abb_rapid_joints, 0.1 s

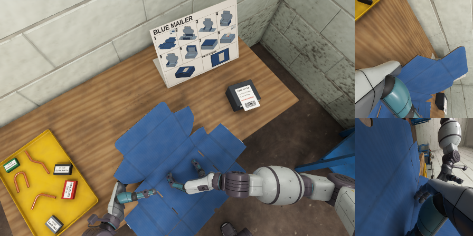R joints 30 37 -41 131 19 -45 -46, 547 -14 20, 77 3 -64, 2 100 6, 98, tips 18 0 153, 29 119 154, 6 118 154. L joints 36 60 -32 118 97 -33 74, 594 131 136, -8 -100 -5, -79 3 62, 119, tips 21 14 152, 30 -129 153, 6 -130 154. Torso joints 468. Base. Camera 483 57 978, 28 -18 -94, -56 -83 0
T_ROB_R: MoveAbsJ [29.6,37.2,-41.2,130.8,19.2,-45.2,-45.9], vmax, fine, tool0;
T_ROB_R: g_MoveTo 98.4;
T_ROB_R: Set_thumb [18.2,-0.1,153.2];
T_ROB_R: Set_index [28.9,119.3,154.1];
T_ROB_R: Set_middle [5.8,118.2,154.4];
T_ROB_L: MoveAbsJ [36.4,59.7,-31.9,117.7,97.4,-33.1,73.7], vmax, fine, tool0;
T_ROB_L: g_MoveTo 119.0;
T_ROB_L: Set_thumb [21.4,13.7,151.8];
T_ROB_L: Set_index [30.1,-129.4,153.3];
T_ROB_L: Set_middle [6.0,-130.1,154.3];
Set_torso [468.2];
Set_base [0.0,0.0,0.0];

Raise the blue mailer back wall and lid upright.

T_ROB_R: MoveAbsJ [29.6,37.4,-41.2,130.5,19.4,-45.0,-45.9], vmax, fine, tool0;
T_ROB_R: g_MoveTo 101.4;
T_ROB_R: Set_thumb [23.7,-4.1,153.3];
T_ROB_R: Set_index [30.2,117.2,154.0];
T_ROB_L: MoveAbsJ [36.5,59.7,-31.9,117.8,97.1,-33.1,73.9], vmax, fine, tool0;
T_ROB_L: g_MoveTo 118.7;
T_ROB_L: Set_thumb [21.5,14.0,152.2];
T_ROB_L: Set_index [30.3,-129.1,153.4];
T_ROB_L: Set_middle [5.9,-129.9,154.3];
Set_base [0.0,-0.1,0.0];
